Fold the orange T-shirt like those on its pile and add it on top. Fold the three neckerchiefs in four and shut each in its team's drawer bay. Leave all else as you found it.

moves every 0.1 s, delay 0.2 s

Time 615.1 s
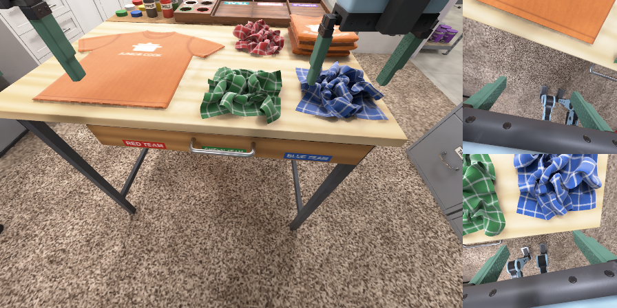C552 R549545324500600500600500500110e605524282 L432537311500600500600500500110e380516266 E500552

hold
R500498500 L500498500
R500493499e500494499 L500494499e500494499
R500488499e499488497 L500488499e501487497
R500483499e498483496 L500483499e501483497
R500480499501500500500e497479496 L500480499501500500500e502480497
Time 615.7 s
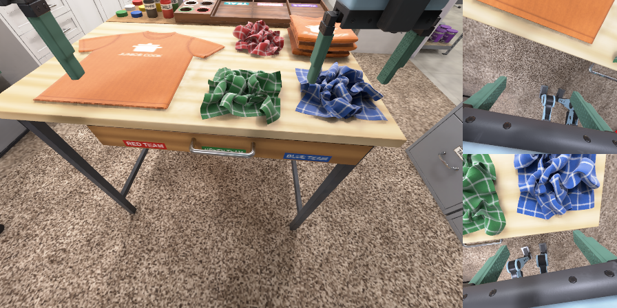C552 R549545324500600500600500500110e605525283 L432536311500600500600500500110e380517266 E500552

R499475500e497476495 L500476500e503477497
R500472500e495475496 L500472500e504476498
R500474500e496476496 L500474500e504476498
R500479500e497478496 L500478500e503477497
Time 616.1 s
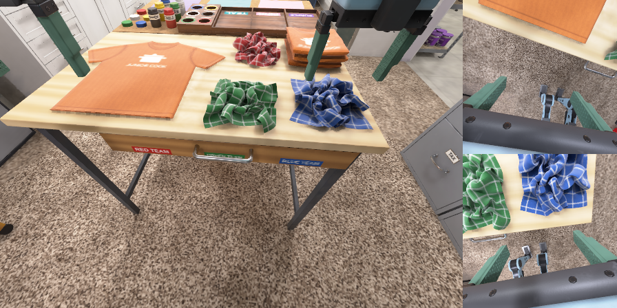C552 R549545328500600501600500500110e603525285 L432536315500600501600500500110e381517269 E500552

R500482500e498481497 L500482500e502480497
R500483501e497483497 L500483500e502482498
R500481501e497481497 L500481500e502481498
R500479500e498478497 L500479500e502478498
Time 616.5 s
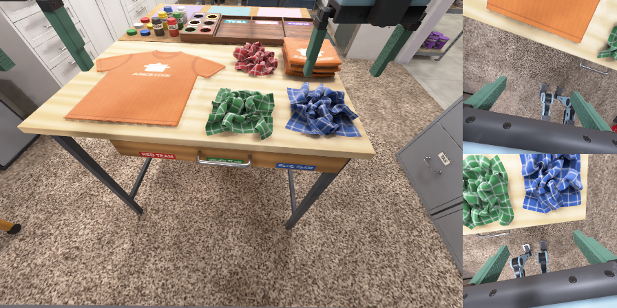C552 R549545331500600501600500500110e602525286 L432537318500600501600500500110e382518271 E500552

R500479500e498478496 L500479500e502478498
R500479500e498478497 L500479501e502478498
R500478500e497477497 L500478501e503477498
R500479500e497479497 L500479500e502479498
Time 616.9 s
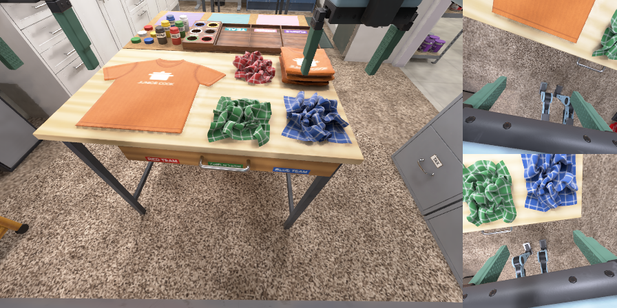C552 R549546334500600501600500500110e601526288 L432538321500600501600500500110e383519273 E500552

R500480500e498480498 L500480500e502480498
R500481501e498480498 L500481500e502480498
R500482501e498482498 L500482500e502481498
R500483500e498483498 L500483500e502483499
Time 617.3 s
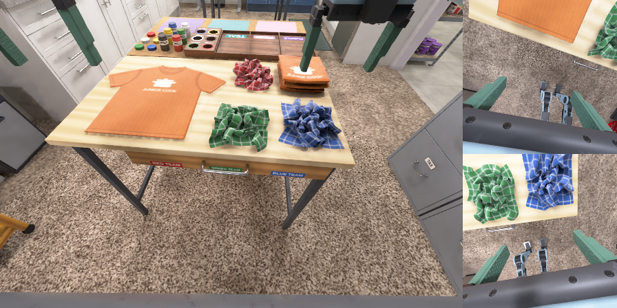C552 R549546336500600501600500500110e600527289 L432537324500600501600500500110e384519274 E500552

R500484500e498484498 L500484500e502484500
R500482500e498482498 L500482501e502481499
R500480500e498480498 L500480501e502479498
R500483500e498481498 L500483500e501481498
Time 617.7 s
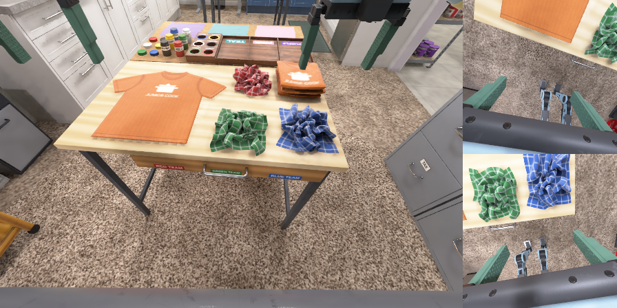C552 R549546338500600501600500500110e599527290 L432538326500600501600500500110e385519276 E500552

R500488500499500500500e499483498 L500488500499500500500e500484498
R500492501 L500492501e500488499
R500498501 L500497501
hold
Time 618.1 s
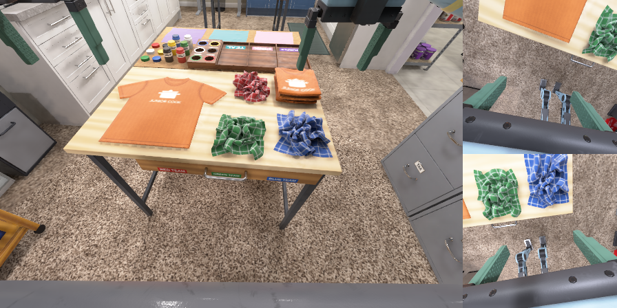C552 R549549341500600500600500500110e599528292 L432540328500600500600500500110e385520278 E500552

hold
hold
hold
E500501
